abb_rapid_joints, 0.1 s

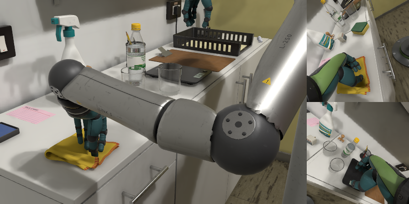R joints 85 58 -83 141 53 -94 89, 419 -188 230, -1 0 -100, 99 -16 -1, 39, tips 15 20 124, 21 73 126, 4 74 125, -12 75 121, -27 76 109. L joints 20 47 -20 90 79 -78 -60, 489 324 17, -2 6 -100, -30 95 6, 16, tips 15 -31 124, 21 -62 125, 4 -62 125, -12 -63 121, -27 -65 110. Camera 102 898 424, 36 -85 -39, -92 -40 1
T_ROB_R: MoveAbsJ [84.6,57.7,-83.0,140.6,53.3,-94.0,89.2], vmax, fine, tool0;
T_ROB_R: g_MoveTo 38.8;
T_ROB_R: Set_thumb [15.2,19.8,124.2];
T_ROB_R: Set_index [21.4,73.4,125.7];
T_ROB_R: Set_middle [3.7,73.8,125.4];
T_ROB_R: Set_ring [-12.2,74.6,121.3];
T_ROB_R: Set_little [-27.4,76.3,108.9];
T_ROB_L: MoveAbsJ [20.5,47.5,-20.1,90.1,79.2,-78.2,-60.4], vmax, fine, tool0;
T_ROB_L: g_MoveTo 15.7;
T_ROB_L: Set_thumb [15.2,-31.3,124.2];
T_ROB_L: Set_index [21.1,-62.0,124.5];
T_ROB_L: Set_middle [4.1,-62.0,124.7];
T_ROB_L: Set_ring [-12.1,-63.2,121.2];
T_ROB_L: Set_little [-27.3,-64.9,109.5];

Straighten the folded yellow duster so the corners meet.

T_ROB_R: MoveAbsJ [84.6,57.7,-83.0,140.5,53.3,-94.0,89.2], vmax, fine, tool0;
T_ROB_R: Set_thumb [15.1,19.5,123.8];
T_ROB_R: Set_middle [3.5,73.3,125.4];
T_ROB_R: Set_ring [-12.2,74.6,121.2];
T_ROB_L: MoveAbsJ [20.3,47.3,-20.2,89.6,79.0,-78.0,-60.8], vmax, fine, tool0;
T_ROB_L: g_MoveTo 16.2;
T_ROB_L: Set_thumb [15.1,-30.6,124.3];
T_ROB_L: Set_index [21.1,-62.6,124.8];
T_ROB_L: Set_middle [4.0,-62.6,124.7];
T_ROB_L: Set_little [-27.2,-65.0,109.5];
